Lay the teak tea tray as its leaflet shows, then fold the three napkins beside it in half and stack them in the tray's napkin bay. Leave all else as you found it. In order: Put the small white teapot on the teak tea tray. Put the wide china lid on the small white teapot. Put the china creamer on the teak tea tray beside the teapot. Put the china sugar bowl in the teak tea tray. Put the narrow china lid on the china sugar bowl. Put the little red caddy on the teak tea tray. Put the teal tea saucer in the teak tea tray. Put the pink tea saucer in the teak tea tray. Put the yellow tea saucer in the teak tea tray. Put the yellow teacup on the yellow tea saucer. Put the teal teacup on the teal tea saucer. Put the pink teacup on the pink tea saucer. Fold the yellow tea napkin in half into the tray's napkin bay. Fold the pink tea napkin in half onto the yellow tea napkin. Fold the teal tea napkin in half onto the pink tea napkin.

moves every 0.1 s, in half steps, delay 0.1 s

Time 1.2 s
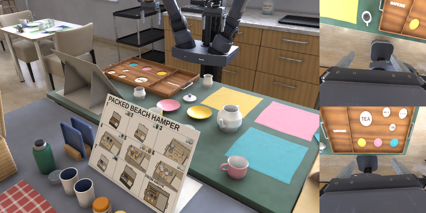C531 R483596671500600500417500555110e501545747 L577601639500600500416500555110e637541690

R501456502e500456497 L501456502e500456500
R501456502e500456497 L501456502e500456500
R501458502e499456498 L501458502e500456500
R501454502e499456498 L500454503e500456500
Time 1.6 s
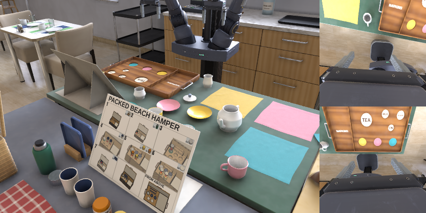C531 R483588671500600500417500555110e501536747 L577593639500600500416500555110e637532690

R500454503e499456498 L500454503e500456500
R500454503e500456500 L500454503e500456500
R500462503e500458500 L503462503e500458500
R501468502e500458500 L501468502e499456498
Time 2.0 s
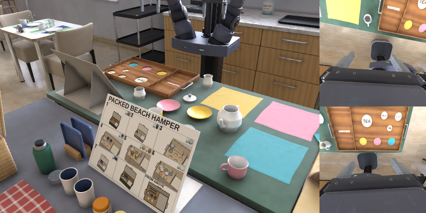C531 R483579671500600500417500555110e501527747 L577584639500600500416500555110e637523690

R501480502e500470500 L501480502e499470498
hold
hold
hold
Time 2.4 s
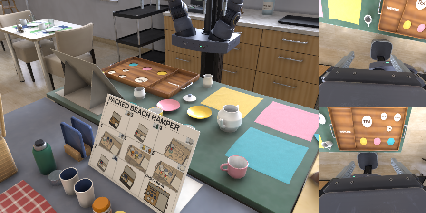C531 R483577671500600500417500555110e501523747 L577582639500600500416500555110e637519690

hold
hold
B505502499
B515507496
B528514493
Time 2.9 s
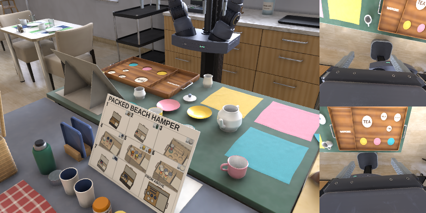C531 R483577669500600500417500555110e501523745 L576582638500600500416500555110e636519687

B541520490
B549523487
B555525486
B558527485
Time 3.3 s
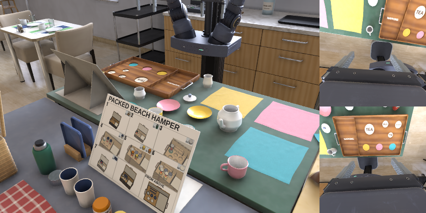C531 R477577651500600500419500558110e497523726 L569582616500600500418500558110e631519664

B558527485
B552524486
B545521489
B536517491
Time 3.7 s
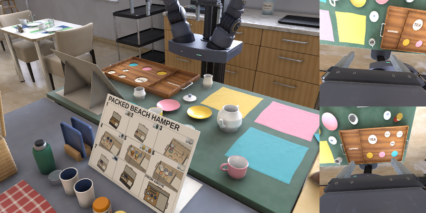C531 R468577629500600500421500562110e493523706 L559582590500600500421500561110e624519638

B523511494
hold
hold
hold
